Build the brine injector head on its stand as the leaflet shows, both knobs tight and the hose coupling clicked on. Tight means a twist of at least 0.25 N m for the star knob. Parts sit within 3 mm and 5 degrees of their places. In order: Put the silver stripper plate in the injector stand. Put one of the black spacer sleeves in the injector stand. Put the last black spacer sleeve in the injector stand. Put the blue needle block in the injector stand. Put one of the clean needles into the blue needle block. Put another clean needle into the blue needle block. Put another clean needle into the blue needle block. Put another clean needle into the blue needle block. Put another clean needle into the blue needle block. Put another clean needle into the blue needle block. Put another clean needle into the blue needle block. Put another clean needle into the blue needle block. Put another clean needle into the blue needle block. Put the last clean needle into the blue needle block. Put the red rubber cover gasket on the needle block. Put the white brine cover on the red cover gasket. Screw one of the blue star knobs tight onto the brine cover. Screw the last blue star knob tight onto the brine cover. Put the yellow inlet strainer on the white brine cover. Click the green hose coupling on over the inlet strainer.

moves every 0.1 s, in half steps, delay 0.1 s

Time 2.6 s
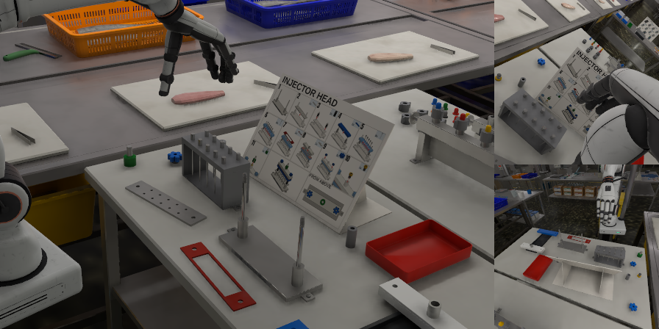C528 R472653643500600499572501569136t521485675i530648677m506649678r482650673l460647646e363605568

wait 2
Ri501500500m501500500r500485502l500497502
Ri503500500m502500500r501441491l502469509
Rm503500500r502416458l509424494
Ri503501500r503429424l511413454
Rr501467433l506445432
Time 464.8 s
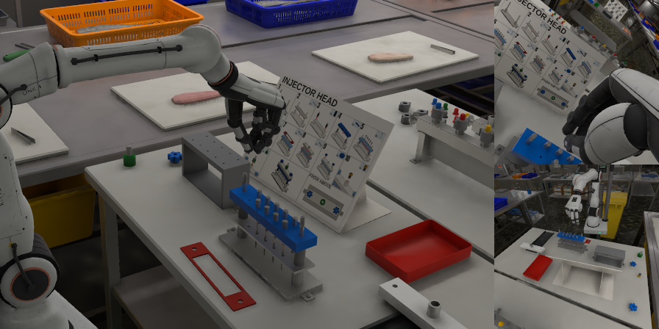C528 R508671600505600503583494555000t522558675i533574678m508573677r486560582l469559574e391618524

Rt562556458i506610468m500612491r494549586l494515559
Rt532565443i502583462m497612468r487628563l479573568
Rt497556450i496543471m496571461r491638515l468614528
Rt489532469i496513488l478593493
Rt492510491i495498502m499508492r501523486l491541481
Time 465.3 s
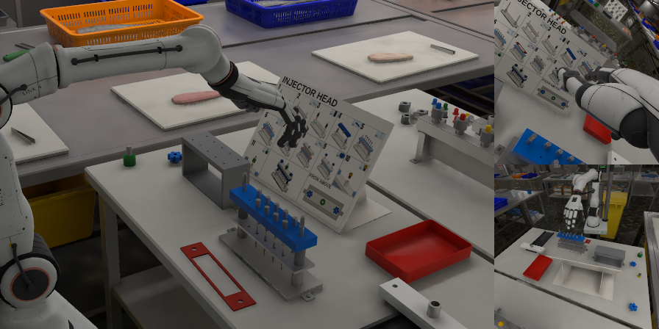C528 R508671600505600503583494555046t592634617i541695647m507705658r475670665l449623649e391618524

Rt501489508i491473522m499470520r501493505l500506495
Rt494469518i486426538m499402527r503440523l503476513
Rt478451517i489388529m501360481r507380495l516418510
Rt459439502i495402510m503387439r509380444l524395469
Rt459449491i500447497m503448437r508427430l520422442
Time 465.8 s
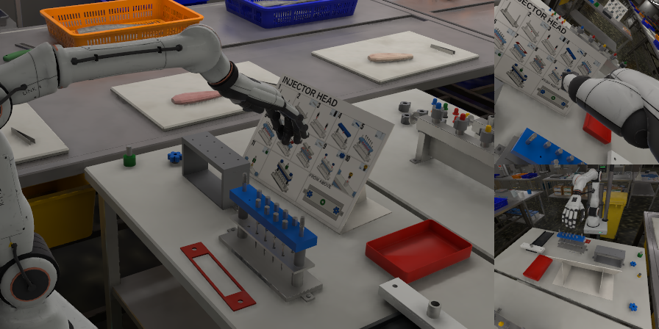C528 R508671599505600502583494555000t574617624i524628682m506614674r478629671l448633645e391618524

Rt471466490i500488497r503481454l513472448
R500500500i500496499
Rm500500494r500500492l501500494
R501500504498500501500t498499498r500501493
R506502511494504502500t498499498m500500496r500501495
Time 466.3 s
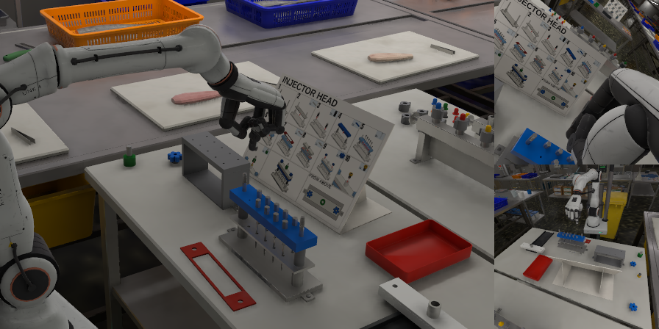C528 R508671600505600503583494555000t531564615i524569677m509562610r486556599l468554586e391618524

R513506518491508505500
R520510529486512508500t499500499
R524512536482516509500
R527512537480518510500
R526512535480518510500
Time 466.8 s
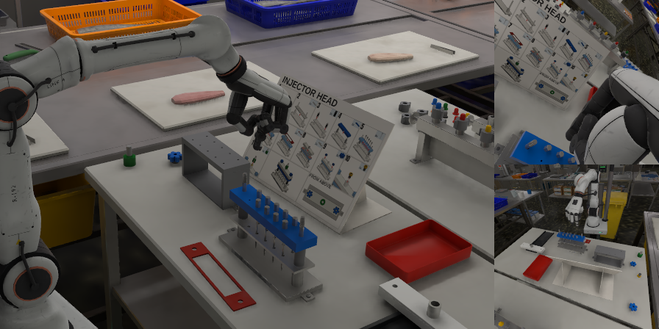C528 R512673605500600492588504547000t530563614i524568677m509562606r486557594l468555585e402617531

R525512533482516509500
R524512534482516509500
R524512536480516510500
R524512536480516510500
R524512534482516509500
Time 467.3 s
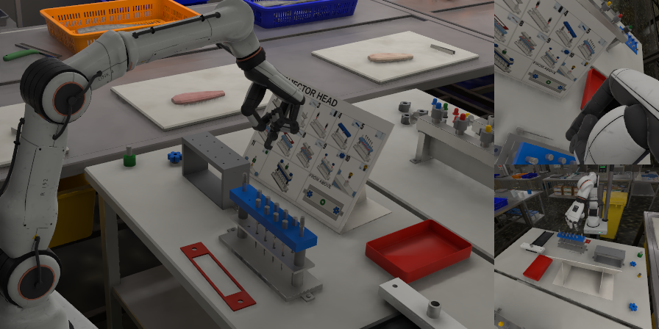C528 R518676614487596475594520529000t530563614i524568677m509562606r486557594l468555585e421622548

R523514532482516509500
R523514532480516510500
R520520531481516512500
R517530523483514511500
R514544514486510508500
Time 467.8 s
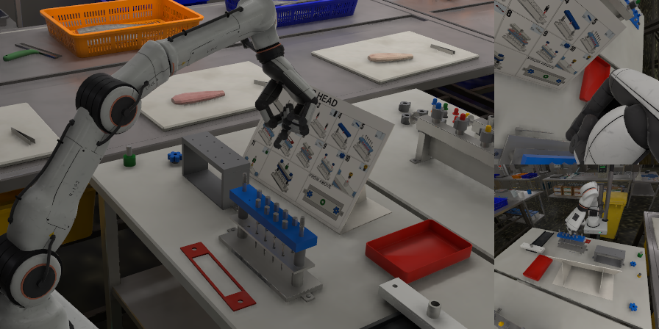C528 R524680623474589462594531509000t530563614i524568677m509562606r486557594l468555585e440638569

R507552508
R500560500
R495566493
R495572491
R495572493502500499500
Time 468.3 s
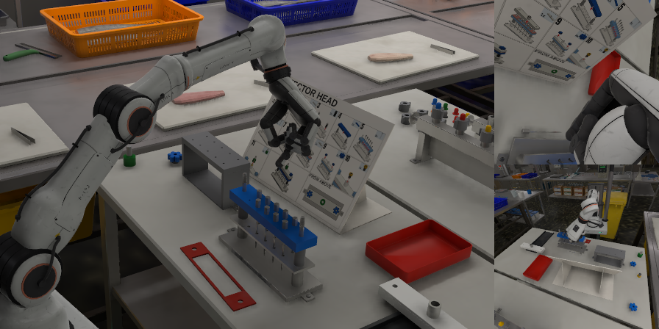C528 R525695625469585458594535503000t530563614i524568677m509562606r486557594l468555585e444643574

R493572494
R491570493
R486568490
R483568489
R483558489
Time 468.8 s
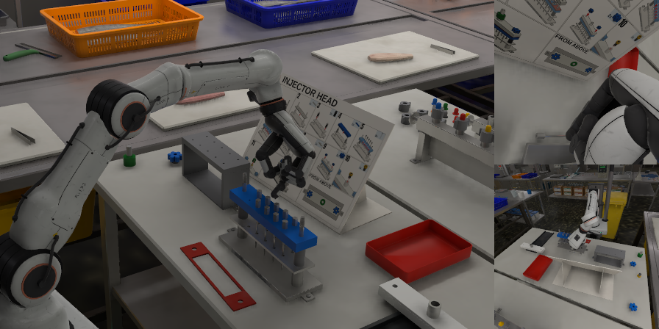C528 R523715623469585458593536503000t530563614i524568677m509562606r486557594l468555585e441640571

R488542490
R493522492
hold
hold
hold
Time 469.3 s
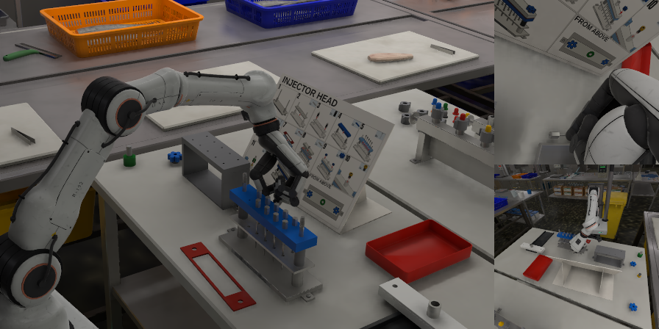C528 R521726622469586458594535503000t530563614i524568677m509562606r486557594l468555585e439638570

hold
R497502497
R492506497
R488510496499500503500
R486512492
R486514490
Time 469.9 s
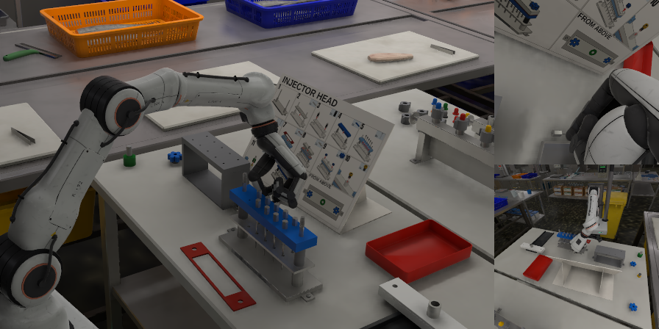C528 R519727621469585458593536503000t530563614i524568677m509562606r486557594l468555585e439638570

R485514493499502503500
R489516493
R493518494
R496512495
R497508497
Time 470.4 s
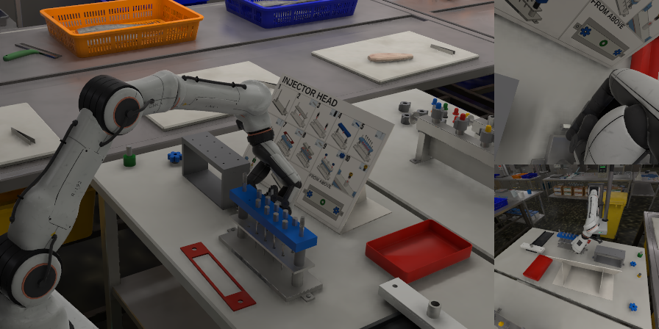C528 R516732620467584457593537502000t530563614i524568677m509562606r486557594l468555585e438637569

hold
hold
hold
hold
R499500498
R502502499
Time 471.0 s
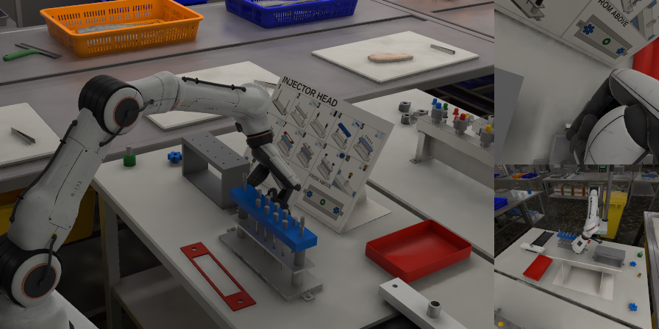C528 R516733620467584458593537502000t530563614i524568677m509562606r486557594l468555585e438637569

R504504500
R504506500
R504508500501498497500
R505508502i500501501
R506504504502500495500i500501500
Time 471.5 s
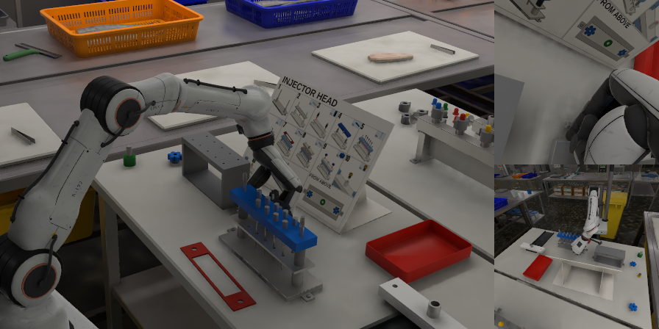C528 R517735620468585457593537503000t530563614i524568677m509562606r486557594l468555585e439638570

R506500504504502494500
R505498502504502494500
R507498502506504493500
R505496502506504493500i499502501
R507496502508504493500
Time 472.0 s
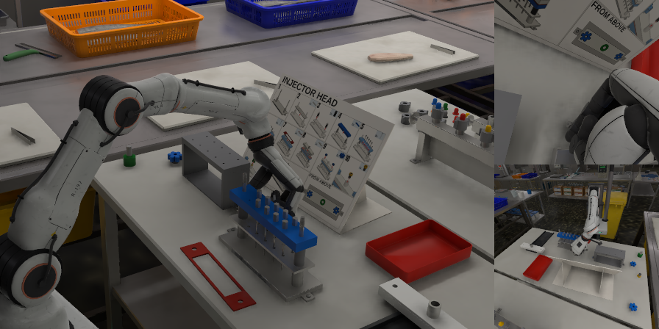C528 R519736622471588462595532502000t530562614i525565676m509562606r486557594l468555585e439637570

R505498502508506493500
R505498502506506493500
R505498502504504494500
hold
R499498498501500497500
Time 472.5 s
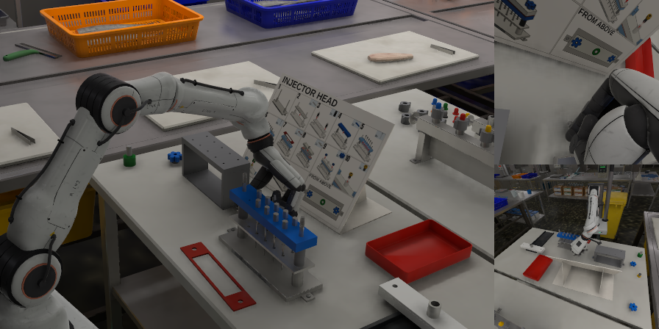C528 R521736623475591467596526499000t530563614i525567676m509562606r486557594l468555585e437636568

hold
hold
Ri500501500
hold
R502498499502502499500i500502501
R504498499503504497500i499504501
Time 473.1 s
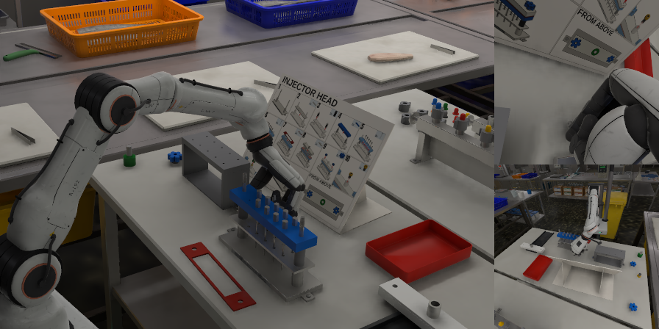C528 R521736623476591468597525499000t530563614i525567676m509562606r486557594l468555585e437636568

R506498500504504494500i499503501
R508498499506506493500i500501501
R511496500506508493500
R511496500506506493500i500501500
R509496501506506493500i500499500
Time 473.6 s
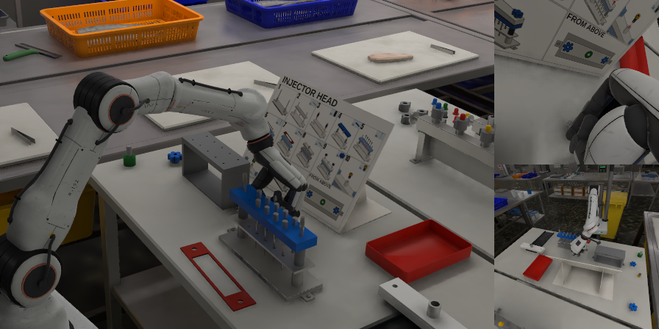C528 R524735624478594473598521495000t530563614i525569677m509562606r486557594l468555585e437635567

R510496498508508493500
R510498498508506493500
R509498496508506493500
R510496498507506491500
R510498498507508491500
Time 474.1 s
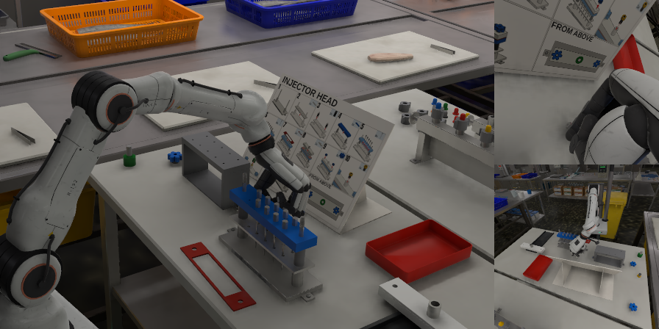C528 R527735625483597480598516490000t530563614i525568677m509562606r486557594l468555585e436634566

R510498498506508493500
R511498496507506495500
R512498493509508495500
R512498493508508493500
R513498495506508493500
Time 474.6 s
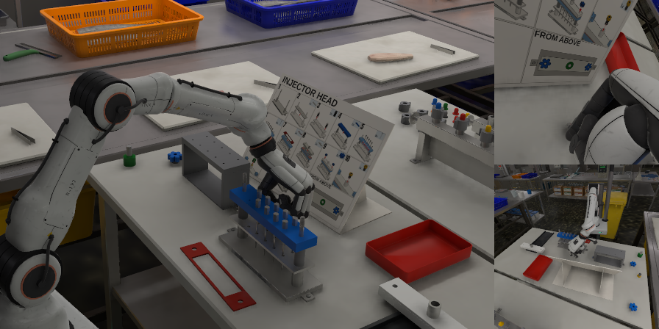C528 R530735625488599488598510484000t530563614i525568677m509562606r486557594l468555585e435633564

R511498496507508495500
R509498496505506496500
R506498498503504497500
hold
R499498498502500499500
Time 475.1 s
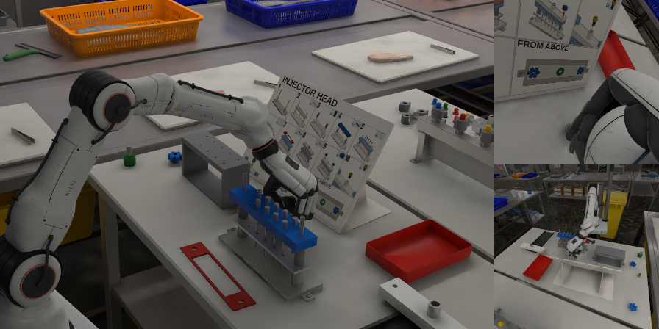C528 R534735624491599494597507479000t530563614i525568677m509562606r486557594l468555585e436633563

R499498498
hold
hold
R496492500
R494486500
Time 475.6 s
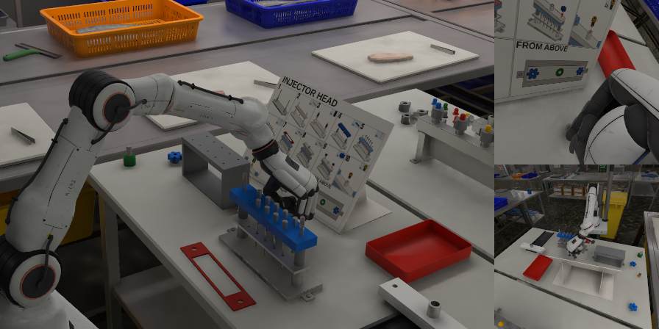C528 R534735624492599495597507479000t530563614i525568677m509562606r486557594l468555585e435632563

R497476499501502497500
R506470498502504495500
R511466496503506492500
R515470494505508492500
R513476495506506493500
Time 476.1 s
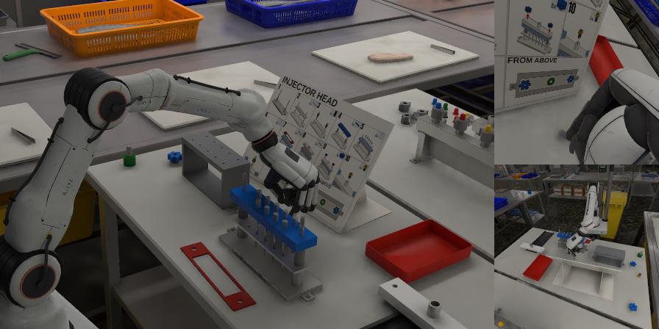C528 R535728625496600497597503475000t530563614i525568677m509562606r486557594l468555585e434631562

R509484496502504495500
R503492497501502497500
hold
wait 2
Ri500501500
Rt500501510i498512503
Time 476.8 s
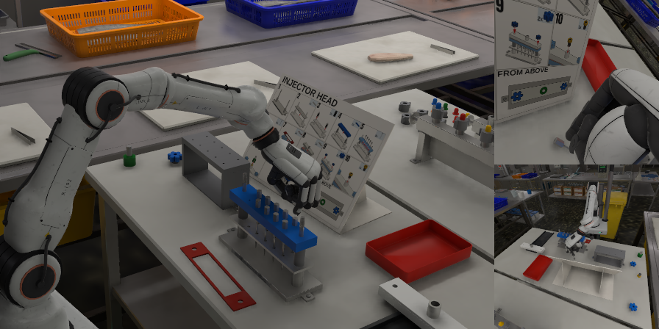C528 R537726624499600499596501473000t530563614i525568677m509562606r486557594l468555585e433630561

Rt497490539i496536506
Rt494457560i496563503l501501500
Rt493425549i497560498
Rt495433522i500539495l502501500
Rt498467502i501516497
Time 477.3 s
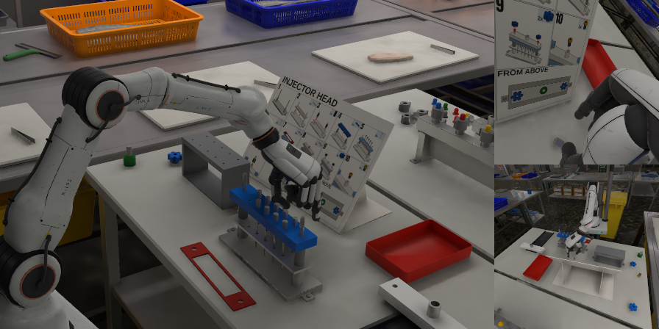C528 R537726624499600499596501473050t524524675i520628681m509562606r486557594l469555585e433630561

Rt499488497i502510497
hold
hold
hold
hold
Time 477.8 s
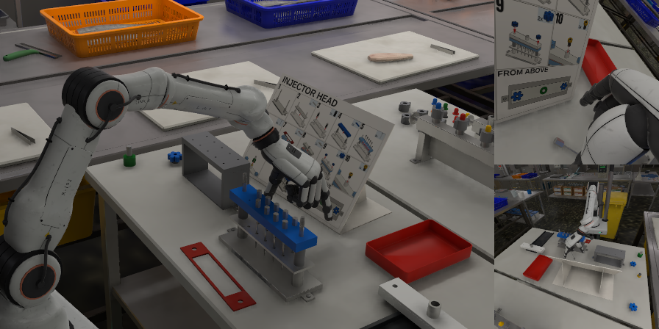C528 R537726624499600499596501473100t521484675i522648676m509562606r486557594l470556585e433630561

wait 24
R499500498t500502501i499498501
Ri499492502
R499504498t500504501
R499504498t500508501i500492501
R499506498t500512501i500495500
R499504498t500507500i500494500
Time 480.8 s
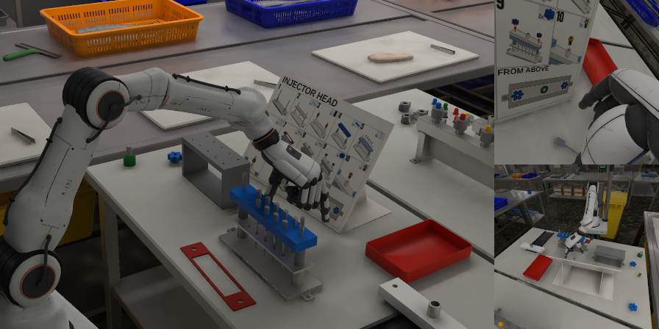C528 R537727624499600499596501473090t522489676i521640678m509562606r486557594l470556585e433630561

R499504498t500509500
R499504498t500510500i500494500
R499506498t500511500i500490500
R500506500t500511500i500489500
R500504500t500510500i500489500
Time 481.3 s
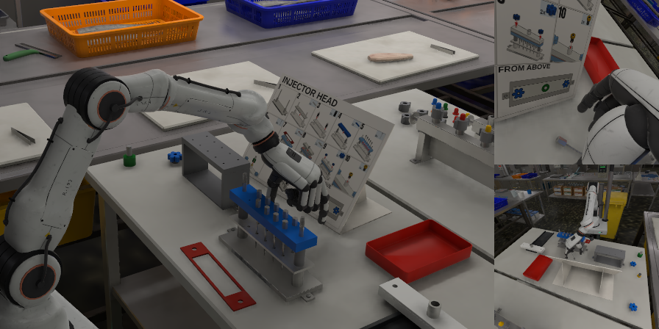C528 R537729624499600499596501473069t522506677i521629678m509562606r486557594l470556585e434631561

R500504500t500501500i500499500l500500499
R499504498t500504500i501495500m500500497r500500497l500500497
R499506498500498500500t500501500i500496500m500500499r501500500l500500499
R499506498t500508499i500490496r500500501
R499506498t500509494i500488488m500500502l501500501
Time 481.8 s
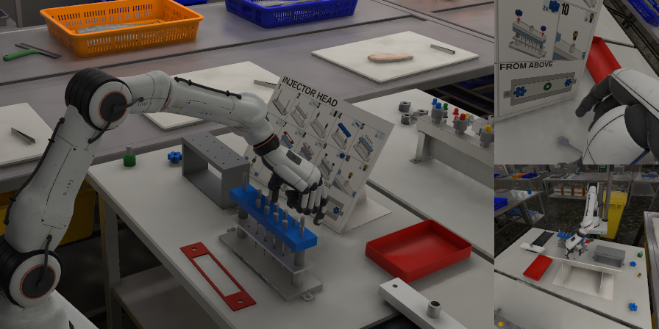C528 R538730624499600499596501473055t522514677i522618678m509562604r486557592l469556583e434631562

R497504499t500511488i501488482m500500501
R497504499t500509485i502489483
R497504499t500504491i502490490
R499504498t501516490i502487497
R499502498t502515492
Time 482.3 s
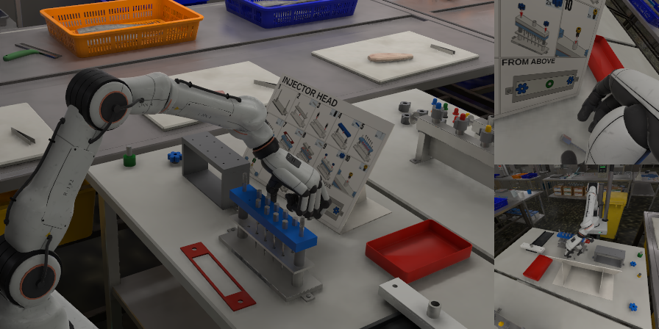C528 R537732624499600499596501474031t522529662i523599657m509562605r486557594l470556584e434631562

R499502498t502513494i501494500
Rt503504497
Rt501501500
hold
hold
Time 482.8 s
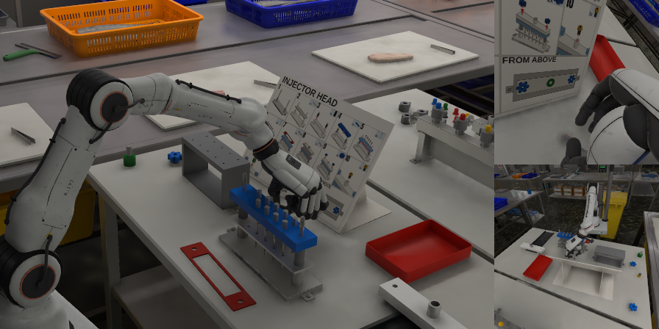C528 R537733624499600499596501474011t525544654i525590657m509562605r486557594l470556584e435631562

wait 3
R499500498502498499500
R499504498
R497510499500496500500
R497514499
R498516501500496500500
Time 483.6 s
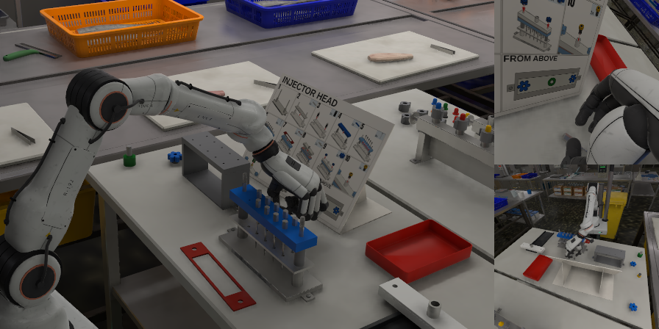C528 R537734624499600500597501476011t525544655i525590657m509562605r486557594l470556584e435631562

R500514500501494497500
R500514500501494497500
R500514500500496500500
R500512500500496500500
R500506500
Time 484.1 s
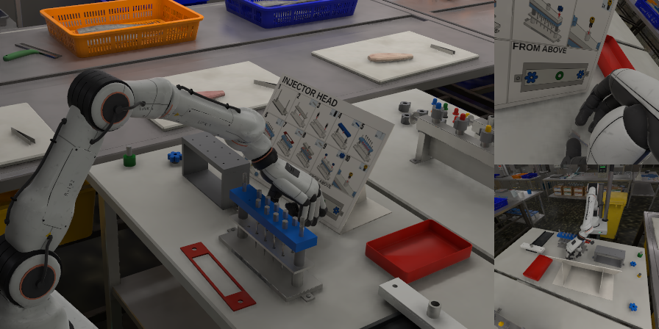C528 R537739625499600499598501480011t525544655i525590657m509562605r486557594l470556584e435632562

hold
hold
hold
R497500499
R497502499
R499504498501500502500
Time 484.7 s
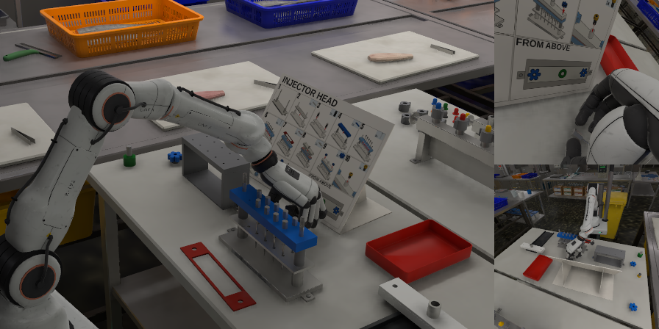C528 R537740625499600500598500481011t525544655i525590657m509562605r486557594l470556584e435632562

hold
R499500498
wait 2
Rt500504500i501494500
hold
Ri500494500
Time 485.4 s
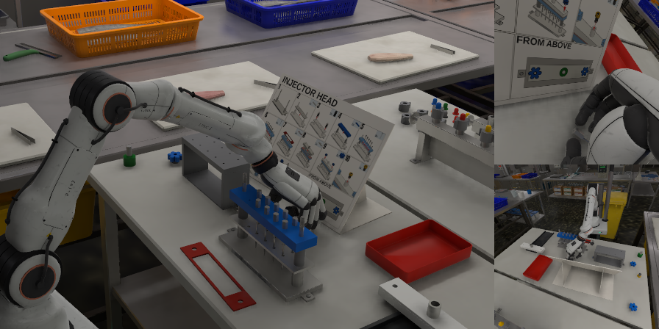C528 R537741625499600500598501481010t525544655i525589657m509562605r486557594l470556584e436632563

Rt500503500i500494500
Ri500494500
Rt500503500i501494500
Rt500504499i501494499
Rt500505499i501494499
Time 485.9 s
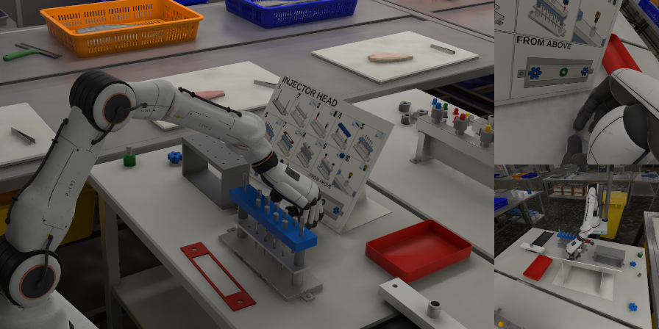C528 R537741625499600500598501481000t525549655i526579657m509562605r486557594l470556584e436632563

Rt500500499i500498499
R499500498t500502499i500497498m500500498r500500498l500500499
Rt500503498m500499495r500500496l500500496
Rt501505498i501496498r500500496l501500496
Rm500500495r500500496l501501496
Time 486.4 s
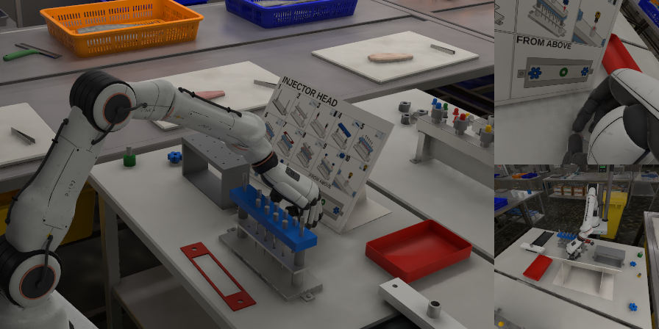C528 R537741625499600500598501481000t524550655i526576657m509562603r486557592l470556583e436632563

Rm500500495r500500496l501501496
Rr500500496
Rm500500496r500501496l500501497
Rm500500496r500501496l500501497
R499494498
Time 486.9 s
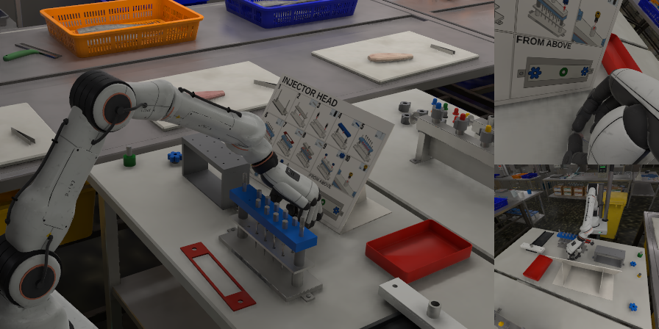C528 R537741625499600500598501481000t525551654i527576657m509561596r486557586l470557577e436632563

R497486499m500501497r499501498l500501498
R497480499m500502498r499502498
R499480498
R499486498
R499492498
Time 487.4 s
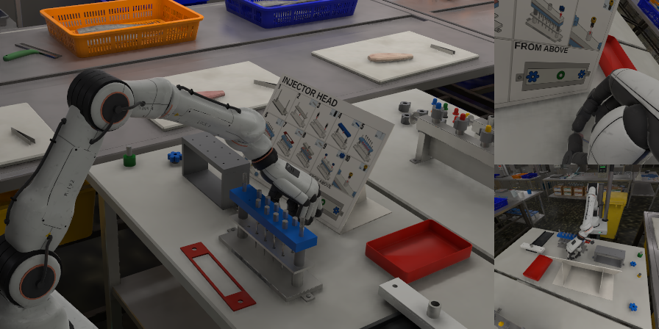C528 R537738625499600500598501481000t525551654i527577657m509563591r486559582l469559574e435632562

hold
hold
R499490498
R500478500
R501460502
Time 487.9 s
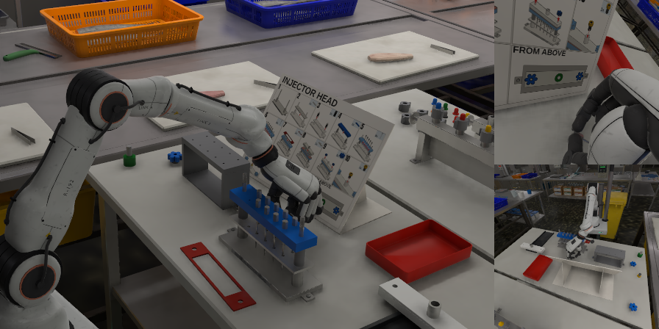C528 R537736625499600500598501481000t525551654i527577657m509563591r486559582l469559574e435631561

R503450501
R503444501
R502444499
R500446500
R500446500
